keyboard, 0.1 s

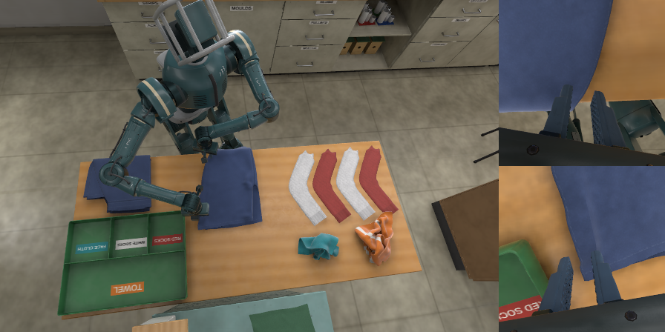R -129 1250 275, 5 100 1, 100 -5 3, 22. L -104 1250 571, 5 100 1, -98 5 19, 22. Base. Camera 1323, 7 92 38, 100 -8 0

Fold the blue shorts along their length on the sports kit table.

R> f9 L> a1 f9 s1 e1
